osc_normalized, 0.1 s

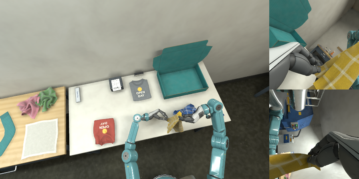R 601 -120 371, 25 85 -47, -64 51 58, 0, tips 15 36 125, 21 49 125, 5 48 126. L 664 -71 169, -65 -76 0, -76 65 0, 0, tips 15 -38 126, 21 -50 126, 3 -49 127. Base. Camera 399 162 1344, 43 -3 -90, -18 -98 -5

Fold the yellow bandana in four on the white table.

[0.008, -0.002, -0.004, 0.000, 0.000, -0.021, 0.99, 0.000, 0.000, 0.000, 0.000, 0.000, 0.000, 0.000, 0.000, 0.000, 0.007, 0.027, 0.011, 0.023, -0.044, 0.032, 1.00, 0.000, 0.000, 0.000, 0.000, 0.000, 0.000, 0.000, 0.000, 0.000, 0.000, 0.000, 0.000]
